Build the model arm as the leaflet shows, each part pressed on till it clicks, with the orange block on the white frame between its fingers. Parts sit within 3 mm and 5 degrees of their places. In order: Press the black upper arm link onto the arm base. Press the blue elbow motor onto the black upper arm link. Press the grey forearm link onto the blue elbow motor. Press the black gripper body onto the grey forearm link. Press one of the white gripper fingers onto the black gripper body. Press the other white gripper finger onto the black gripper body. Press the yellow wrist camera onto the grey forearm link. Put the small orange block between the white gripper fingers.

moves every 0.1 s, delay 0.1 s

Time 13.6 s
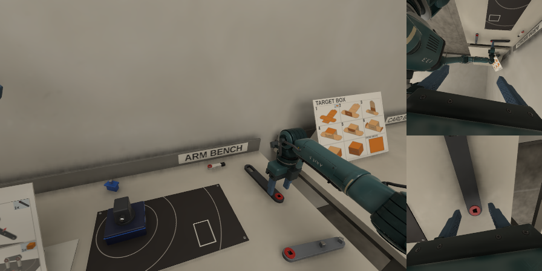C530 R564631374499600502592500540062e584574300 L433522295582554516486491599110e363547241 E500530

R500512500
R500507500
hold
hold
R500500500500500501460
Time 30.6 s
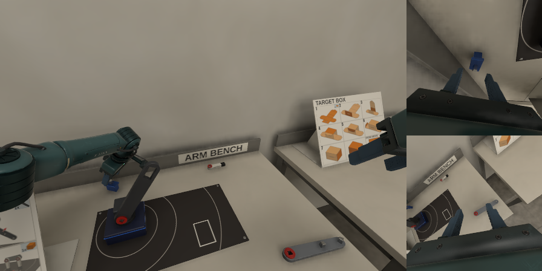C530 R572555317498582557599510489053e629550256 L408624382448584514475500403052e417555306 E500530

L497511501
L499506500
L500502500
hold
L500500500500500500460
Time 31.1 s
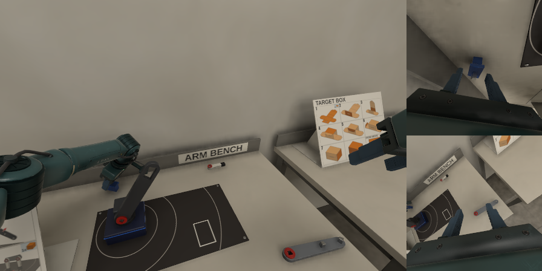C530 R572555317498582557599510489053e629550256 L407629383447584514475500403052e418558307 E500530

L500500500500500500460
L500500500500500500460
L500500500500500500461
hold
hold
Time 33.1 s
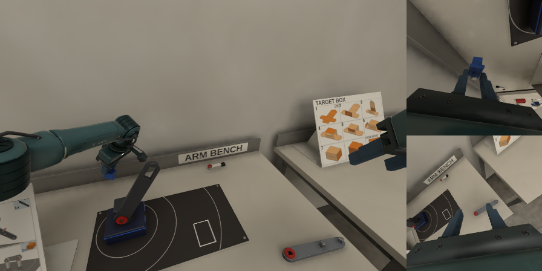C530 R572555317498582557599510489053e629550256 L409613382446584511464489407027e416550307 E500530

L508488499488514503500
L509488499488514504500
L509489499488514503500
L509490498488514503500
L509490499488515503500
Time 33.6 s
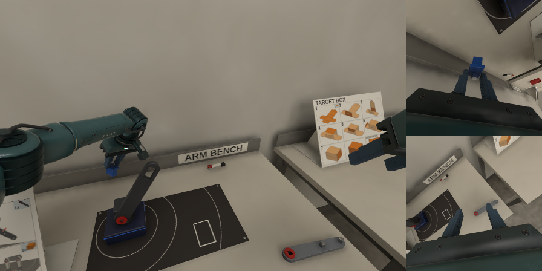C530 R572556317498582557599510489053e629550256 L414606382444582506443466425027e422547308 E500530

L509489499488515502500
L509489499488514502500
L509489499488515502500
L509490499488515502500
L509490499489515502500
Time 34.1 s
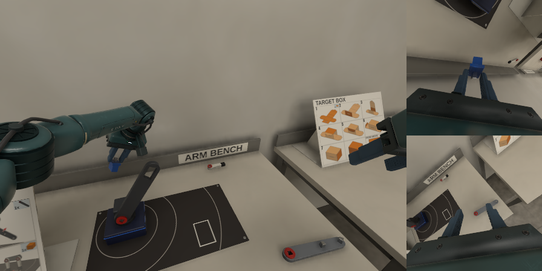C530 R572555317498582557599510489053e629550256 L419601381442581503427449454027e427545309 E500530

L509490499489515502500
L510490499489515502500
L509490499489515502500
L509490499489515502500
L510490499489516502500
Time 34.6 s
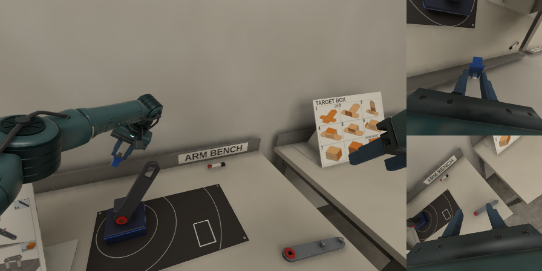C530 R572556317498582557599510489053e629550256 L424595381440580502421440488027e430542310 E500530

L509490499490515502500
L505494500494509501500
hold
hold
hold
B499500500
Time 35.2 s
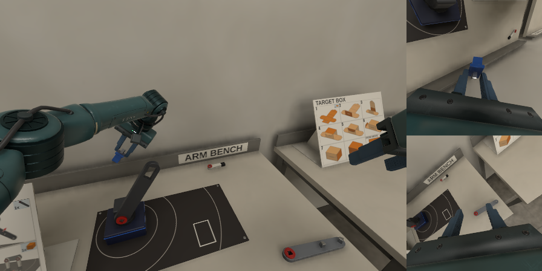C530 R572555317498582557599510489053e629550256 L427592381439579503421439508027e432540310 E500530

B492502500
B480507499
L500499498500500500500 B467512499
B455515498
B447517498
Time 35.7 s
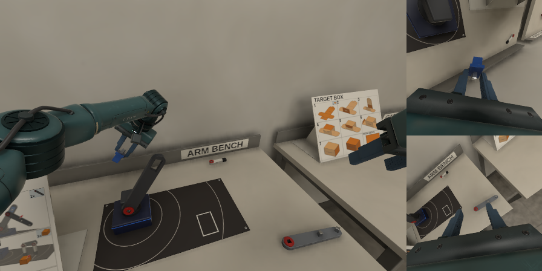C530 R572556317498582557599510489053e630550258 L427592380439579503422439508027e433540312 E500530

B444519498
B444519498
B449518498
B457515498
L501500501 B468511499
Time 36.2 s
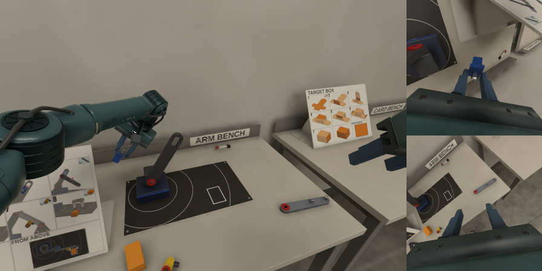C530 R572555317498582557599510489053e630550259 L427592381439579503421439508027e433541313 E500530

B481506500
hold
hold
hold
hold
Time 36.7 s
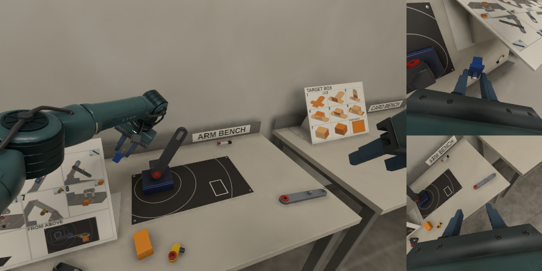C530 R572556317498582557599510489053e629550255 L427592380439579503421439508027e432540310 E500530

hold
hold
hold
L503497499497505500500
L506493498495510501500
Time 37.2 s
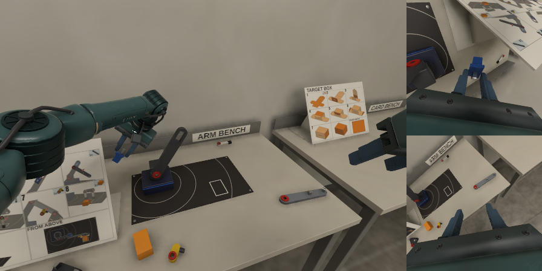C530 R572556317498582557599510489053e629550256 L427592380439579503422439509027e432540310 E500530

L508490497493513501500
L508490497492515501500
L509490497491516501500
L509489497491516502500
L510489497491516503500
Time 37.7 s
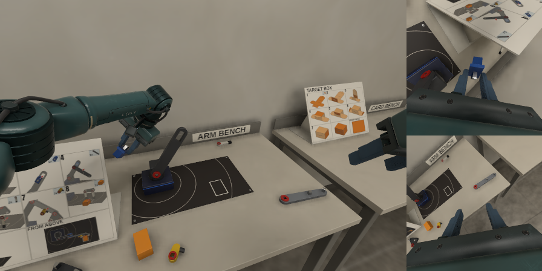C530 R572555317498582557599510489053e629550256 L432587379439579508429441538027e430536309 E500530

L510490497491516503500
L510490496492516503500
L511491496492516503500
L511492496491516503500
L512493496491516504500
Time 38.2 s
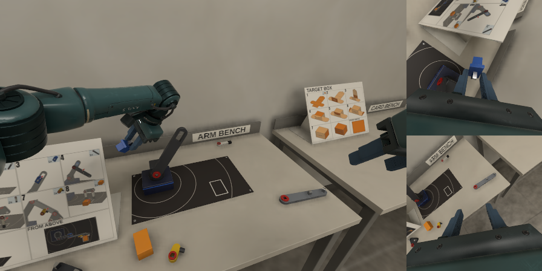C530 R572555317498582557599510489053e629550256 L438582377438577514449446567027e430532308 E500530

L512494496492516504500
L513495496492516504500
L513496496492516505500
L513498496492515506500
L513499497492515506500
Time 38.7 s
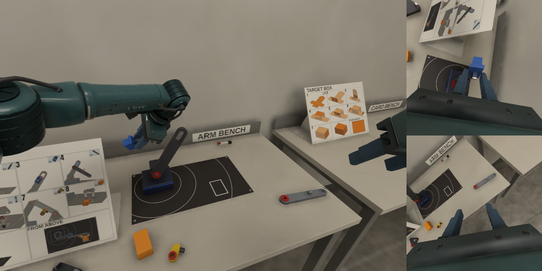C530 R572555317498582557599510489053e629550256 L444579375436574521477455586027e430528308 E500530

L513500497492516506500
L513500496492516506500
L513500496492515506500
L513501496492515507500
L513502497493515507500
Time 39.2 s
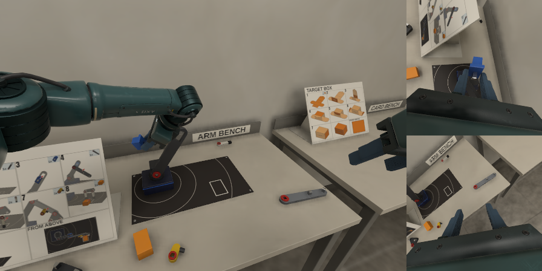C530 R572555317498582557599510489053e629550256 L452579373435571529508469595027e433527308 E500530

L513502497493515507500
L512501497493515508500
L513501497493515508500
L513501497493515508500
L512501497493515509500
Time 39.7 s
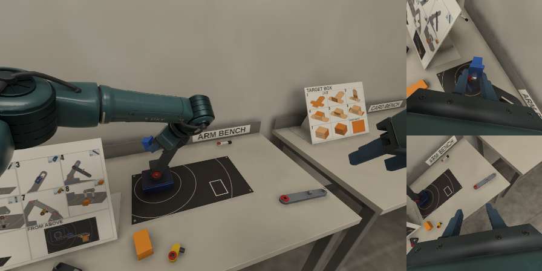C530 R572555317498582557599510489053e629550256 L459580372435566538538485591027e437526308 E500530

L512501497493515509500
L513501497494515509500
L512501497494514509500
L512502498494514510500
L513502498494514510500
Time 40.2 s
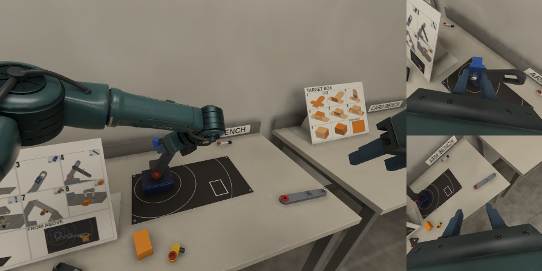C530 R572555317498582557599510489053e629550256 L465581371435560548562505578027e440524307 E500530

L513501497494514510500
L512501497494514511500
L512501498495514511500
L513501498495514511500
L513502498495514511500
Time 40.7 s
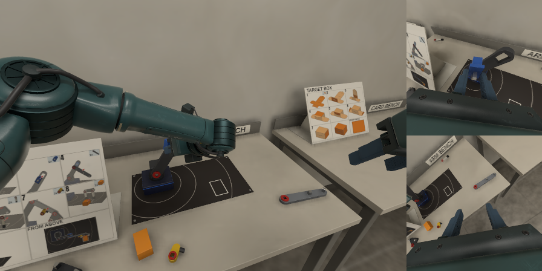C530 R572555317498582557599510489053e629550256 L472581370438553558577527557027e445523307 E500530

L512502499495513512500
L513501499495513512500
L513501500496513512500
L511501502497511511500
L508501505497509509500
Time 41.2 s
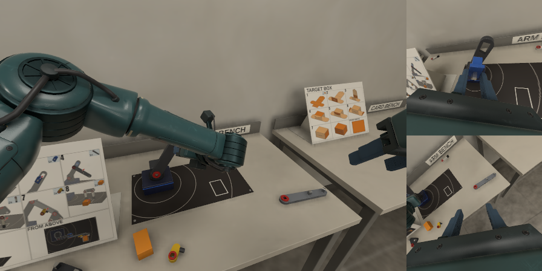C530 R572555317498582557599510489053e629550256 L479582369442545568580550534027e450522306 E500530

L503500512498506505500
L498500517499503502500
L496501511
L498500504
hold
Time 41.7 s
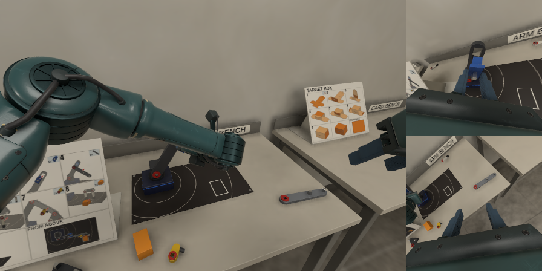C530 R572555317498582557599510489053e629550255 L480582375445543571578556527027e452523306 E500530

hold
hold
L499499505
L497497510501499500500
L497498511
L498499509e499507503
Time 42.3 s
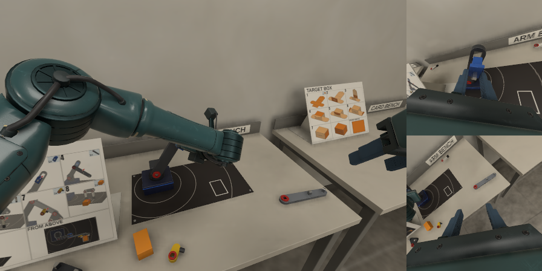C530 R572555317498582557599510489053e629550256 L479581378444543571578556528027e452523306 E500530

L498500506e496507503
L498499505e496507503
L499499504
L499500504
L499500504
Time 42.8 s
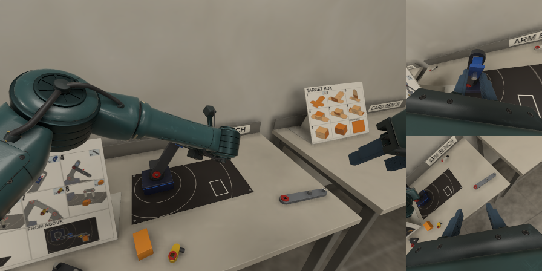C530 R572556317498582557599510489053e629550256 L478581381444543571578556528027e451526307 E500530

L499500504
L499500503
hold
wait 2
L500500501
L499500503
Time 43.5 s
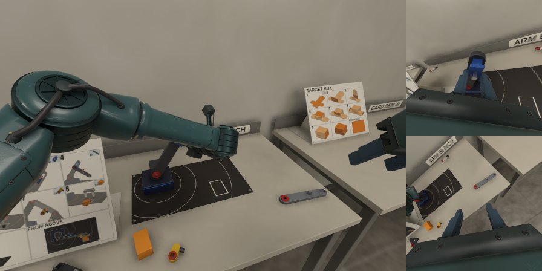C530 R572555317498582557599510489053e629550256 L477581382444542571578556528027e451527307 E500530

L499500504
L499500505
L499500505
L499500505
L499500505
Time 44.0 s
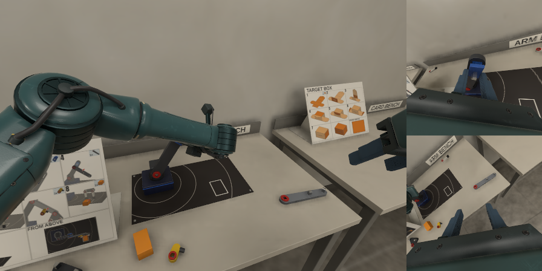C530 R572555317498582557599510489053e629550256 L477581384444542571578556528027e451528308 E500530

L499500505
L499500505
L499500505
L498500507
L497500509
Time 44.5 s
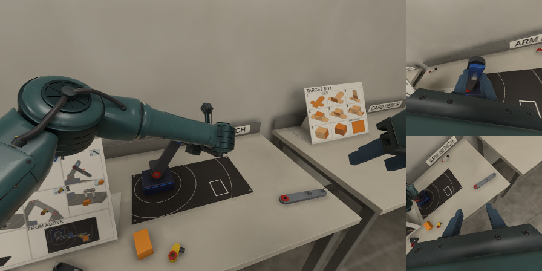C530 R572555317498582557599510489053e629550256 L476581386444543571578556528027e451528308 E500530

L497500511
L496500513
L500502502500500500500
L500501502501501500500
hold
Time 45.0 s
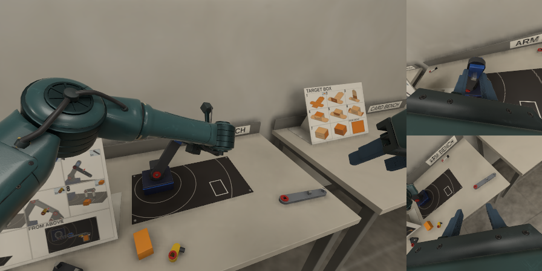C530 R572555317498582557599510489053e629550256 L476581387443543570578557528027e452529308 E500530

L500501502
hold
hold
L501500499
L502500497
hold
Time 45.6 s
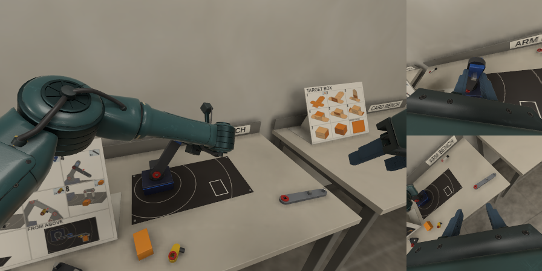C530 R572556317498582557599510489053e629550255 L476581386444542571578556528027e451528308 E500530

L502500497
hold
hold
L501500498500500500516
L501500499
L501500500
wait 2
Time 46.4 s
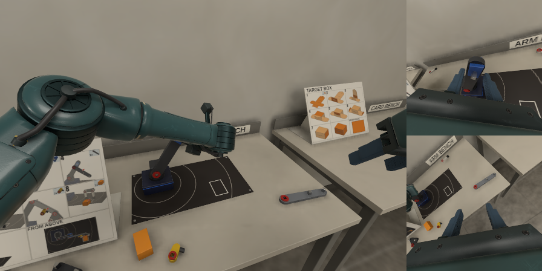C530 R572555317498582557599510489053e629550256 L476581386444542571578556528043e451528308 E500530

hold
R499510508499505503505 L505496489
R497520517498510505500 L508492478
R496526523497513506500 L501485471499502498500
R495529526496515507500 L490479468497504496500
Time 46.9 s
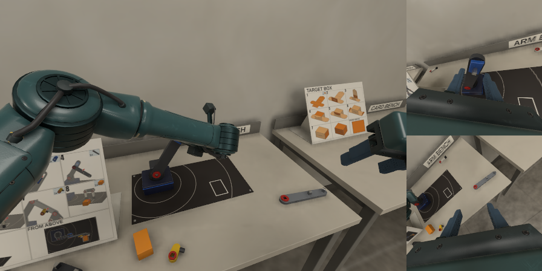C530 R571560321498583556597514482058e628552258 L478580381444542571578556528043e451526307 E500530

R494531528496516507500 L479474468495505494500
R495532528496517507500 L473472471493506493500
R495533528495517506500 L470471473493506493500
R495533528495517504500 L469471474493506493500
R496533528495518503500 L469471474494506493500
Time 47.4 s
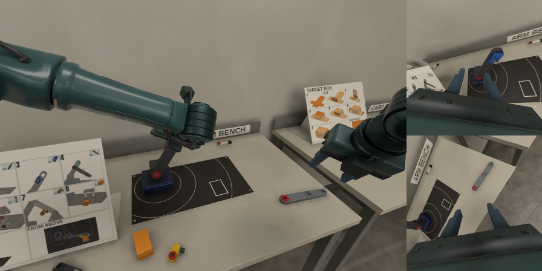C530 R568576336503587549585523453058e622561270 L468567365456554572586549515043e427509300 E500530

R497532527495518501500 L469471474494506493500
R497532527495518499500 L469471474493506493500
R498531526495518498500 L469471474493506493500
R500530525495518497500 L468471474494506493500
R502529525495517495500 L469471473494506493500
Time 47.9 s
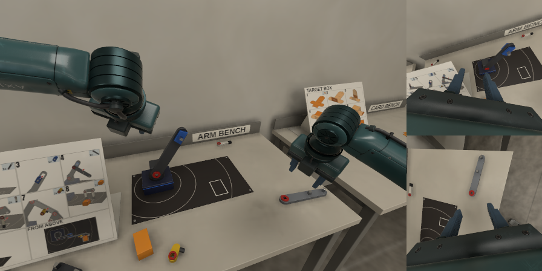C530 R566594350516592536564518425058e610569283 L452551350473567569593538499043e399504283 E500530

R503529524496517494500 L469471473494506493500
R503528522496517493500 L469471474493506493500
R503527520497516492500 L470471475494506493500
R504526519498515492500 L471472476494506493500
R505524515498514492500 L475476478495506494500
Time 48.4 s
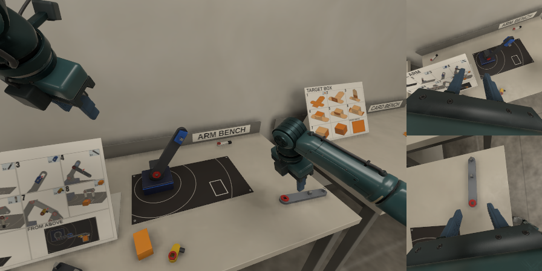C530 R568610363536591520538506408058e595573294 L435536335491577563596524484043e378511263 E500530

R505522510499511493500 L479479482496505495500
R504522506500506496500 L482483485496503496500
R504521503500502499500 L486487488497502497500e495503488
R503513501 L493493494
L498498498500501500500
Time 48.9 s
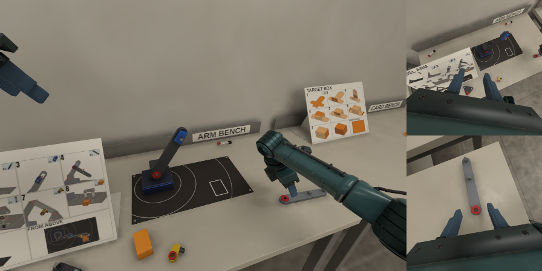C530 R570622368547588511522501403058e585576299 L425526326504582557596513475043e372517253 E500530

hold
hold
R503510501
R505521502
R505524501
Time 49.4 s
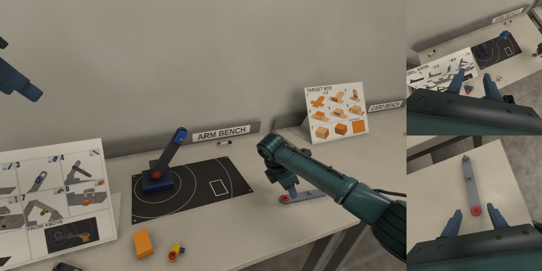C530 R571625369546588512523501403058e585577298 L424525325505582557596513474043e372517253 E500530

R504521501500500501500
R503517501
R502512501
R501506500
hold
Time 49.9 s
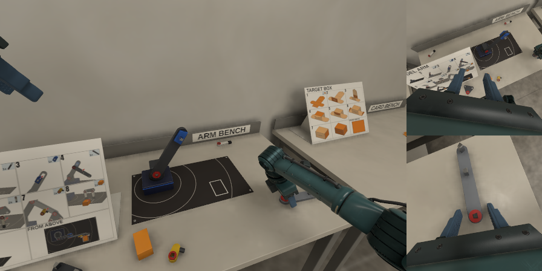C530 R573635369546588511522501403058e583581297 L424525325505582557596513474043e371517252 E500530

hold
R500500500500500500460
R500500500500500500460
R500500500500500500460
R500500500500500500460
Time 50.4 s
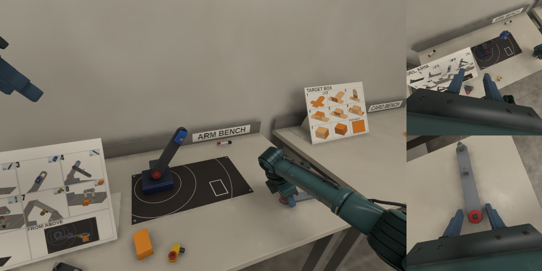C530 R573636369546588512522501403046e583581297 L424525325505582557596513474043e371517253 E500530

R500500500500500500463
hold
R500499500
R500495500
R500488500
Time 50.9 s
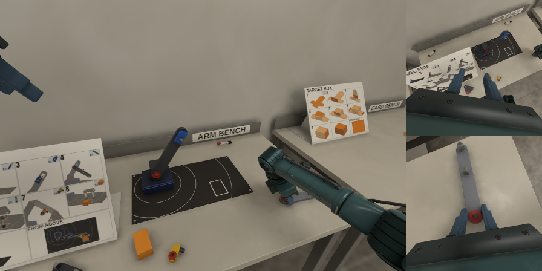C530 R573636369546588512522501403032e583581297 L424525325505582557596513474043e371517252 E500530

R500481501
R500478501
R500485500
hold
hold
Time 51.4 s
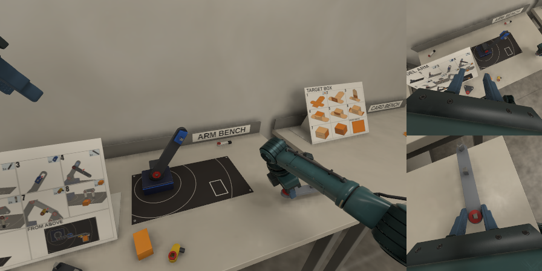C530 R573627369546588512523501403032e585578298 L424525325505582557596513474043e371517253 E500530

hold
R497489500501500500500
R492479500503501501500
R483478501507501503500
R474484501511502505500
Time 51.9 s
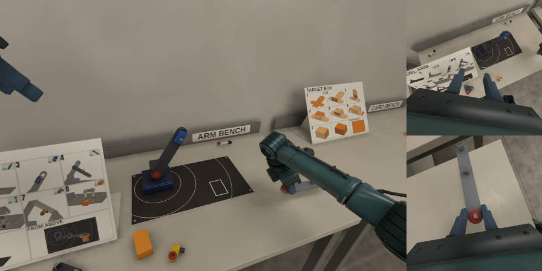C530 R570622369544588514522505403032e586577298 L424525325505582557596513474043e371517253 E500530

R468487501514502507500
R464488501516503508500
R463488501516503509500
R463488501516503509500
R464487501515504509500e495505500
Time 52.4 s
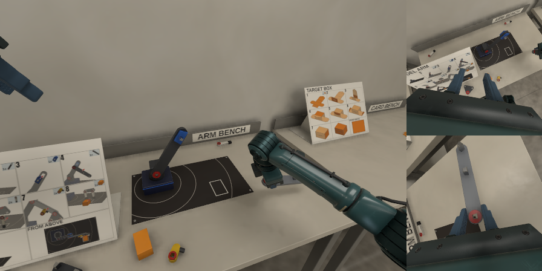C530 R552614369533587537514534407032e586580296 L424525325505582557596513474043e371517252 E500530

R465486501515505510500
R466485501515505510500
R466486500515504510500 L500499500
R466485501515504511500
R467485500514505511500
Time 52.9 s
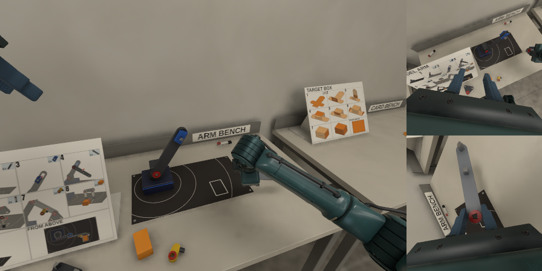C530 R533606370521578559497560420032e582583296 L424525325505582557596513474043e372517253 E500530

R468485500514506510500
R467484499514505510500
R467484499514505511500
R468485499514505511500
R468485499514505511500
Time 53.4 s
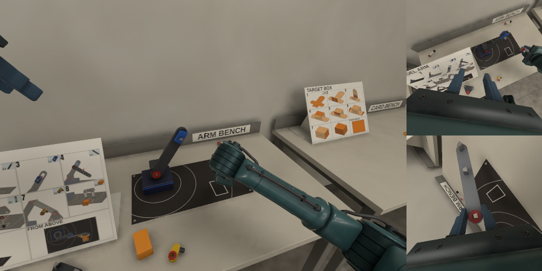C530 R515598369513564576475576440032e573588297 L424525325505582557596513474043e372517253 E500530

R468484499514505511500
R468484499514505511500
R468484499515505511500
R468484500515504511500
R469484501514503510500
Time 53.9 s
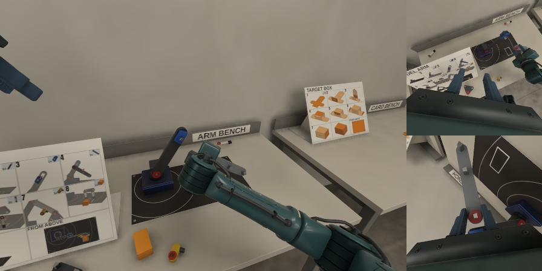C530 R498589369509544589453581465032e561591297 L424525325505582557596513474043e372517253 E500530

R472486503512502510500
R475489506510501509500
R483494512507501505500e486494503
R490497516
R495498512
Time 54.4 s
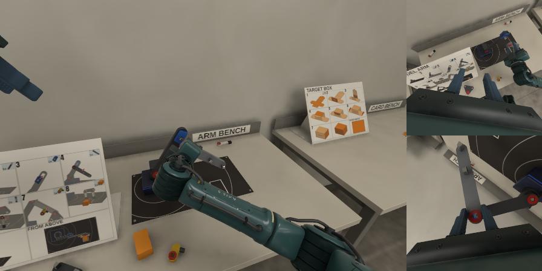C530 R485583373507528596441578481032e550591297 L424525325505582557596513474043e372517253 E500530

hold
R500500500
R501500500500500501500
hold
R500500500
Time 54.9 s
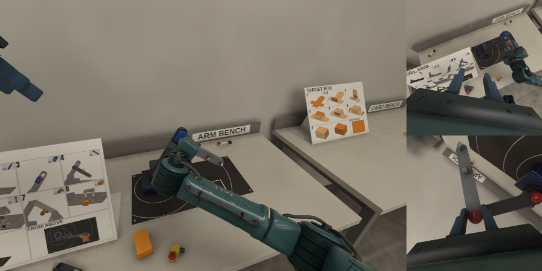C530 R484583375506528596440578481032e548590298 L424525325505582557596513474043e372517253 E500530

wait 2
R498500505501500499500
R496500509
R496500509
R497500507
R498500506 L500500500
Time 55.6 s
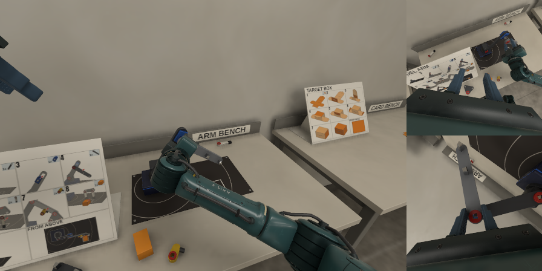C530 R483583377507528596441578482032e547589298 L424525325505582557596513474043e372517252 E500530

R498499505
R499499504
R499500504
R499500504
R498500504
